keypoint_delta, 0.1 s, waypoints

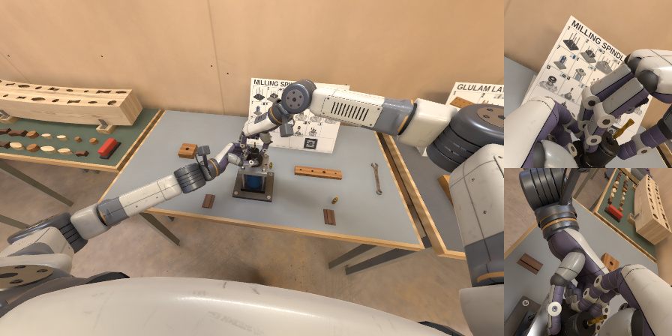R 10 432 407, 0 100 -1, -98 0 20, 31, tips 15 23 125, 23 70 125, 7 70 125, -10 40 66, -21 39 60. L 6 464 409, 95 29 7, 8 0 -100, 21, tips 15 -22 124, 15 -71 125, 6 -43 74, -10 -40 66, -22 -39 60. Camera 650, 0 79 61, 100 0 0

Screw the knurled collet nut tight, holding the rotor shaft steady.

R500501500492499528506499471t500500500i500500500m500500500r500501500l500500500 L499499500500502495499502504t500500500i500500500m500500501r500500500l501500500
